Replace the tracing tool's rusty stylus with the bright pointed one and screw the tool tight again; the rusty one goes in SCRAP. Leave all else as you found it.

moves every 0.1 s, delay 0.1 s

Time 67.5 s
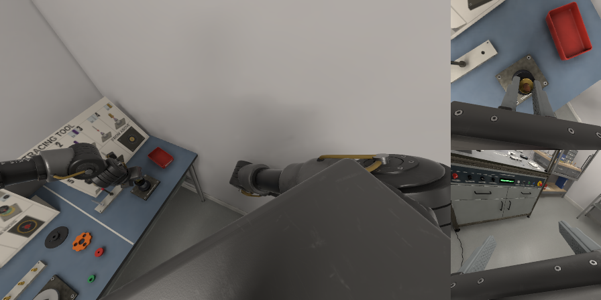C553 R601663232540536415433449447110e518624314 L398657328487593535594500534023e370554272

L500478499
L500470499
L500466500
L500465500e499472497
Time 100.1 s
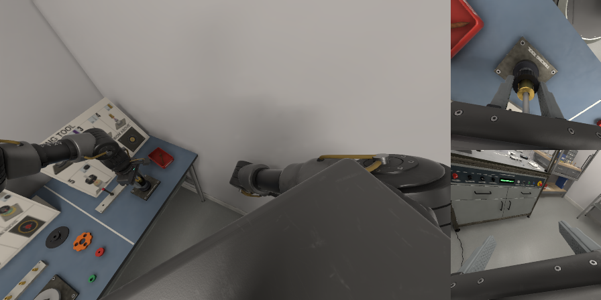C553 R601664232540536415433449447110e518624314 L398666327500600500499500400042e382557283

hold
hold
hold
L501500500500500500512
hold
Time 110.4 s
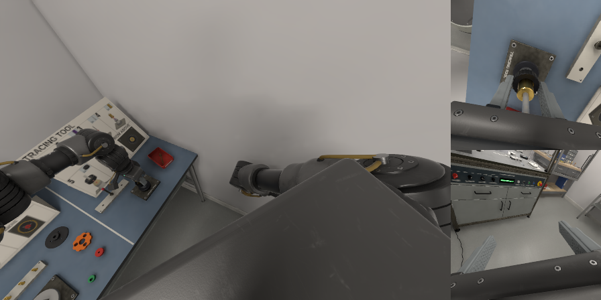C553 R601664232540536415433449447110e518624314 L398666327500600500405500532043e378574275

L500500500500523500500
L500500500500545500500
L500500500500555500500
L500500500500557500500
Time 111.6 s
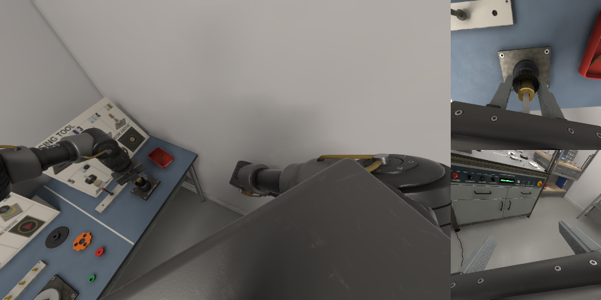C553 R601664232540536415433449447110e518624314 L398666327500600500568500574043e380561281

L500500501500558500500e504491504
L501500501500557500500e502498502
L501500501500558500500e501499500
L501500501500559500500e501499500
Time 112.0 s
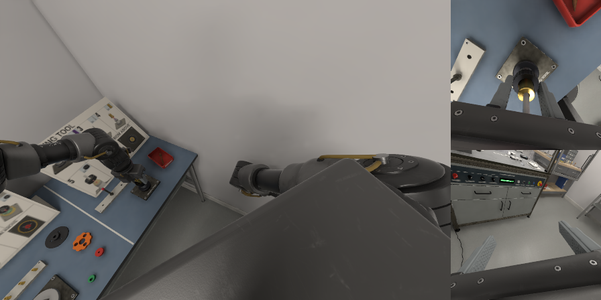C553 R601664232540536415433449447110e518624314 L398666327500600500599500489043e381558282

L501500501501559500500e499501500
L501500501501558500500e498503499
L501500501500558500500e500500499
L501500501500558500500e501501501
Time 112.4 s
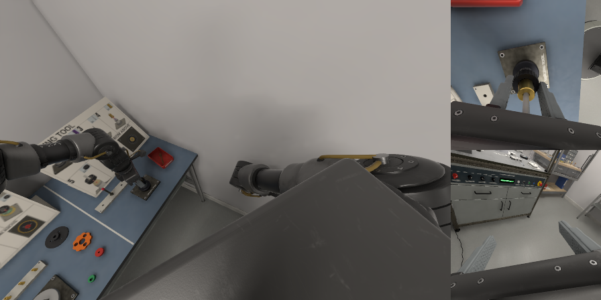C553 R601664232540536415433449447110e518624314 L398666327500600500558500418043e381558282

L501500501500558500500
L501500501500555500500
L501500501500536499500
hold
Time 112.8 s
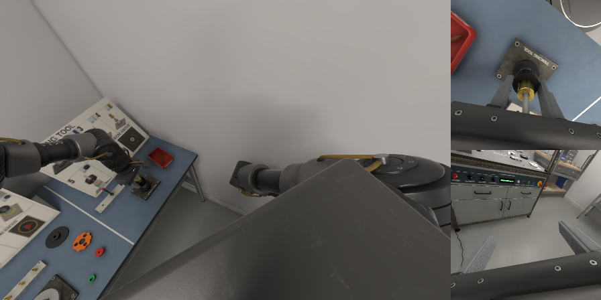C553 R601664232540536415433449447110e518624314 L398666327500600500483500401043e383556283

L501500500500502500500
hold
hold
L501500500500500500511
hold
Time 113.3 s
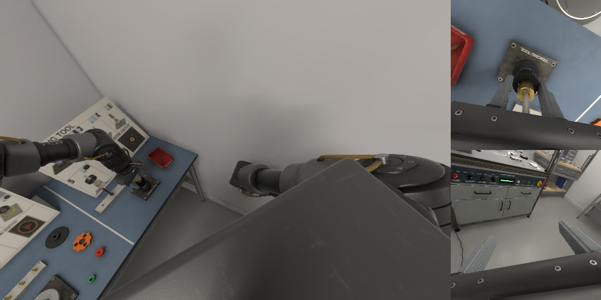C553 R601664232540536415433449447110e518624314 L398666327500600500478500402043e383555284

hold
hold
L500499500500487500500
L500499500500465500500
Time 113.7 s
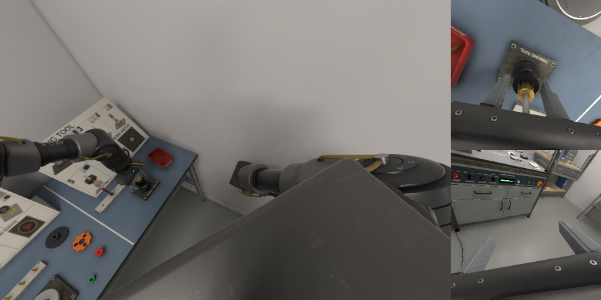C553 R601664232540536415433448447110e518624313 L398666327500600500478500403054e383555284

L499500500500448500500
L499501500500442500500
L499500500500442500500
L500500499500442500500
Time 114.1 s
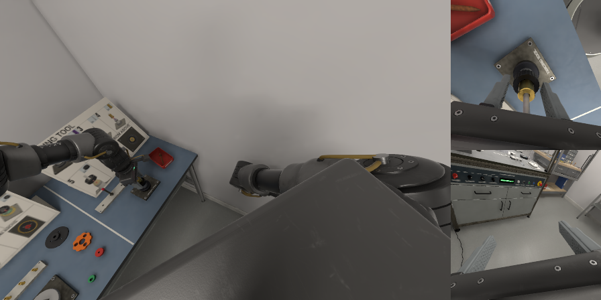C553 R601664232540536415433448447110e518624314 L398666327500600500540500408054e381560281

L500500499500441500500
L501500500500441500500
L500500500500442500500
L500500500500442500500
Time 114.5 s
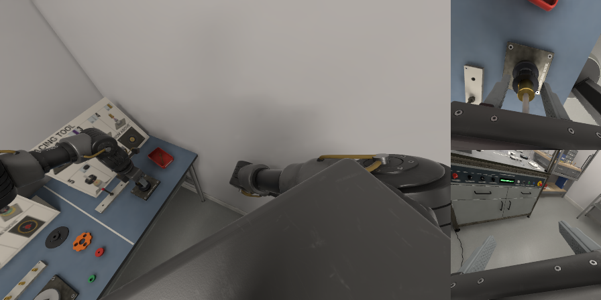C553 R601664232540536415433449447110e518624314 L398666327500600500595500468054e379566279

L500500500500442500500
L501500500500442500500
L500500500500442501500
L500500500500442500500
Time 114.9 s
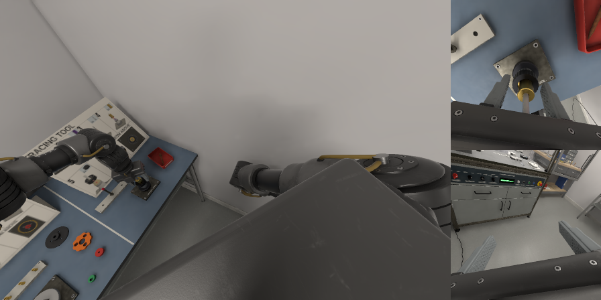C553 R601664232540536415433449447110e518624313 L398666327500600500587500549054e378572276

L500500500500442500500e500503499
L500500500500442500500e500499501
L500499500500441500500e501498503
L500499500500442500500
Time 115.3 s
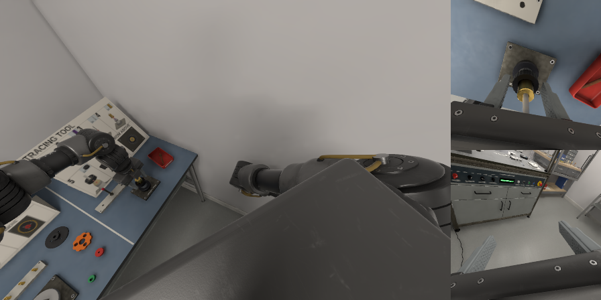C553 R601664232540536415433449447110e518624314 L398666327500600500522500598054e378574275

L500499500500443500500e501501501
L500501499500442500500e500498501
L500500500500442500500e500498501
L500500500500441500500e500499500
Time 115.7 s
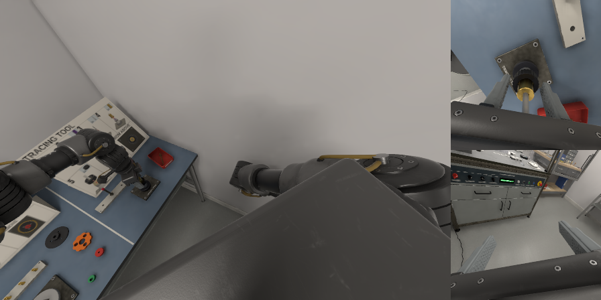C553 R601664232540536415433449447110e518624314 L398666327500600500443500582054e378574275

L500499500500454500500
L501499500500477500500
Le500499500
hold
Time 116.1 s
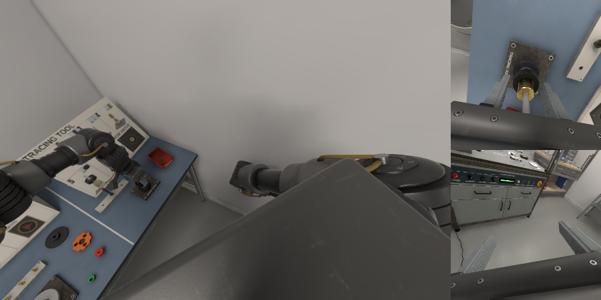C553 R601664232540536415433448447110e518624314 L398666327500600500405500532054e378574275

L500500500500500500476
hold
hold
hold
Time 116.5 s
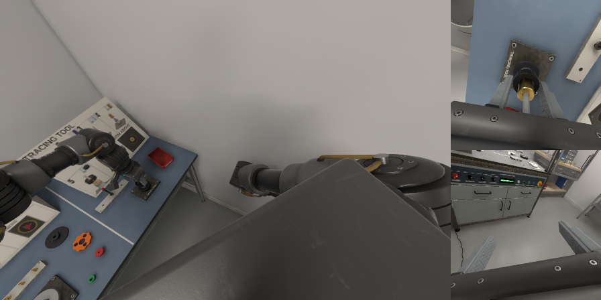C553 R601664232540536415433448447110e518624313 L398666327500600500405500532043e378574275

L500500500500513499500
L500500500500534500500
L500500500500550500500
L500500500500554500500e501486506
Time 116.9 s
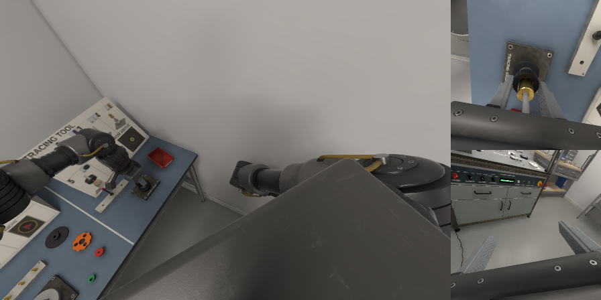C553 R601664232540536415433449447110e518624314 L398666327500600500414500552043e378573276

L500500500500555500500
L500500500500555500500
L500500500500556500500
L500500500500555500500
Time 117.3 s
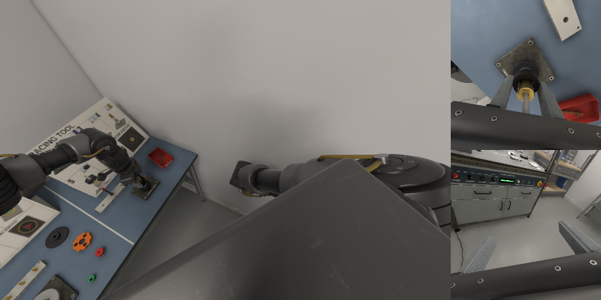C553 R601664232540536415433449447110e518624314 L398666327500600500477500597043e378568278

L500500500500556500500e504485507
L500500500500555501500
L500500501500556501500
L500500501500556500500
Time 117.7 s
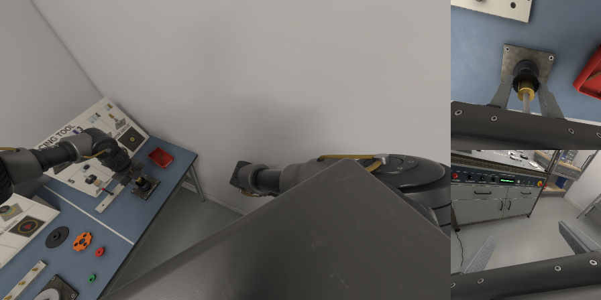C553 R601664232540536415433449447110e518624314 L398666327500600500553500585043e379562280

L500500501500556500500
L500500501500556500500e504491504
L501500501500555500500e502498502
L501500501500556500500e500502500
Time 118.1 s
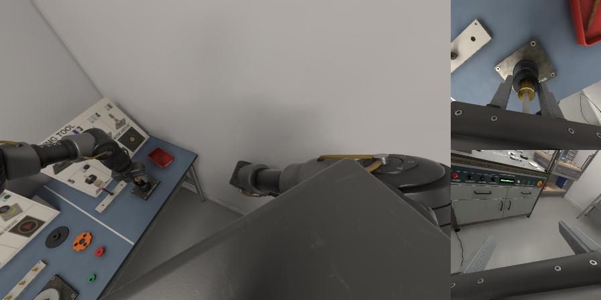C553 R601664232540536415433449447110e518624314 L398666327500600500598500520043e381557282

L501500501500556500500e500501499
L501500501500556500500e500501499
L501500501500556500500e500500499
L501500501500555500500e500499499
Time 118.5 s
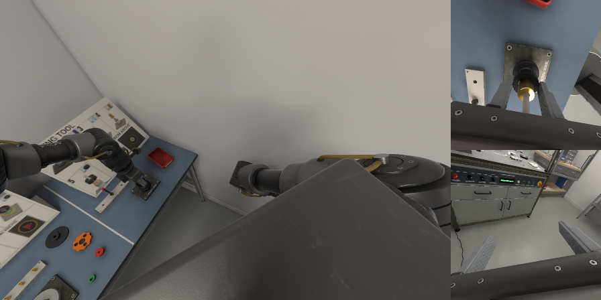C553 R601664232540536415433449447110e518624314 L398666327500600500582500443043e382558282

L501500501500549499500e499500498
L501500501500540499500
L500500500500526500500
hold
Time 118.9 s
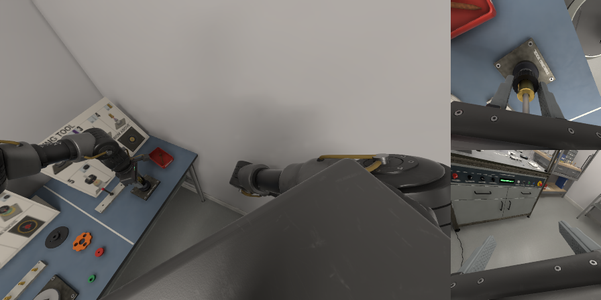C553 R601664232540536415433449447110e518624314 L399666327500600500527500404042e382557282

L499500500500504500500
hold
hold
L499500500500504500500
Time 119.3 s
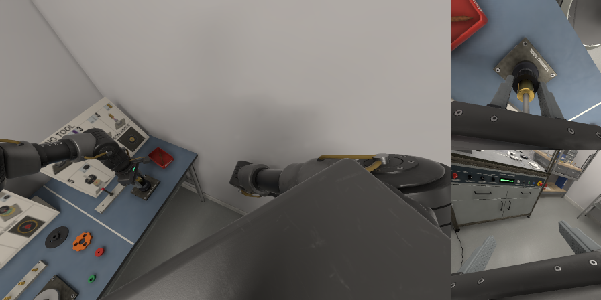C553 R601664232540536415433448447110e518624314 L398666327500600500517500402042e382557283

L499500500500507500500
L499500500501508500500
L500500500501508500500
hold
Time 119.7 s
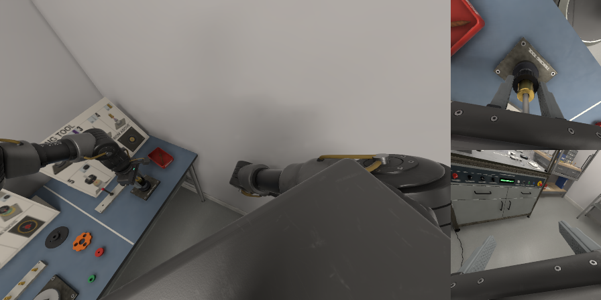C553 R601664232540536415433448447110e518624313 L398666327500600500510500401042e382556283

hold
hold
L500500500500502501523
hold
hold
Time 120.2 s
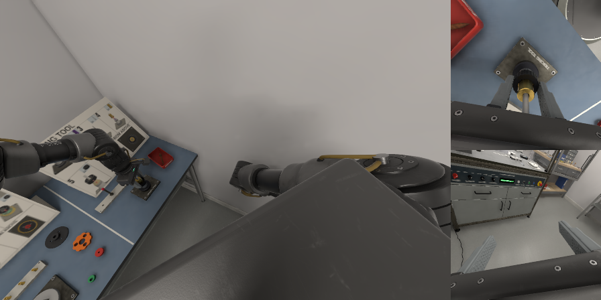C553 R601664232540536415433449447110e518624314 L398666327500600500508500400043e382556283

hold
hold
hold
L500493500
L500482500
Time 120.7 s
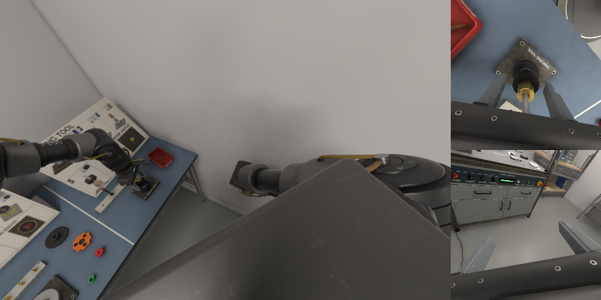C553 R601664232540536415433449447110e518624314 L398666327500600500506500400065e382556283

L500468500
L500456500
L501451499502500500500
L501455496504500501500
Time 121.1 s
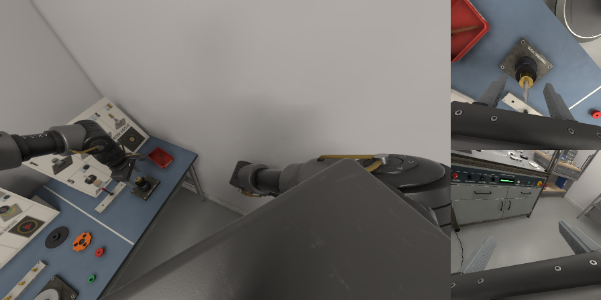C553 R601664232540536415433448447110e518624313 L398654327500600500506500400065e380547281

L502464492508500503500
L503473490513500505500
L504480488516500506500
L504483488516500505500
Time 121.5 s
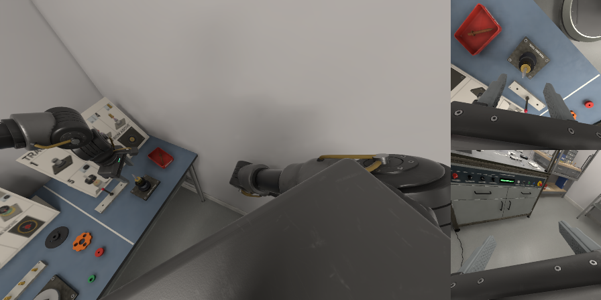C553 R601664232540536415433448447110e518624313 L399638325495599512506512401065e373535274

L504485490513500504500
L503490494509500503500
L502494497505500502500
hold
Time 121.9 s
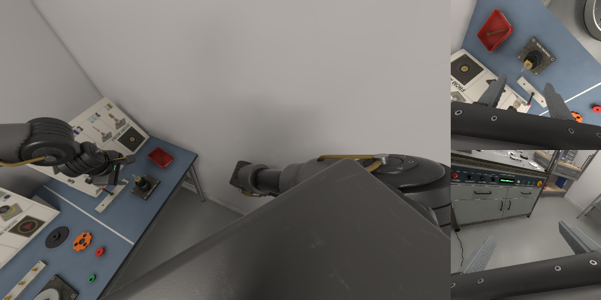C553 R601664232540536415433449447110e518624314 L401632321489594531505531405065e369531268

hold
hold
hold
hold
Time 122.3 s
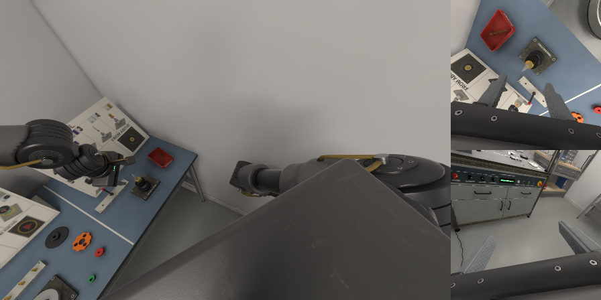C553 R601664232540536415433448447110e518624313 L401632320488594532504533406065e368531268

hold
hold
hold
hold
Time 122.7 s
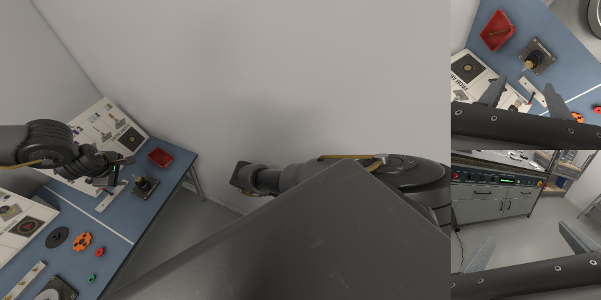C553 R601664232540536415433449447110e518624314 L401632320488594532504533406065e368531268

hold
hold
hold
hold
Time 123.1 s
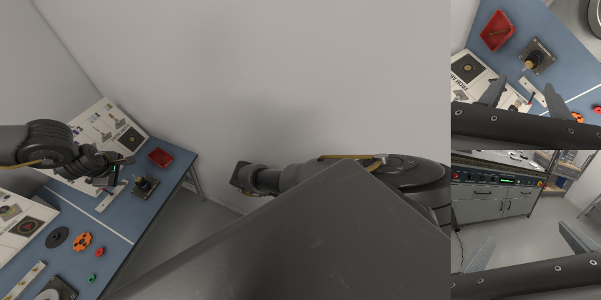C553 R601664232540536415433448447110e518624313 L401632320488594532504533406065e368531268

done
